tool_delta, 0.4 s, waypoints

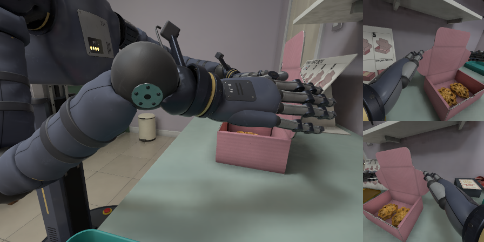R 136 84 320, 42 62 66, 91 -33 -26, 30, tips 56 104 74, 26 144 96, 4 153 102, -18 145 98, -39 121 88. L 247 82 624, -9 62 -78, -86 35 38, 30, tips 56 -104 75, 26 -144 96, 5 -153 102, -18 -144 98, -39 -121 88. Base. Camera 1011, 0 27 96, 100 -1 0

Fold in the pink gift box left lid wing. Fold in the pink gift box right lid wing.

R508487501500500500499t500500500i502499501m500500500r500500500l500501498 L507514502500500500499t500500500i501500500m500500500r500500500l500497497 B500500500
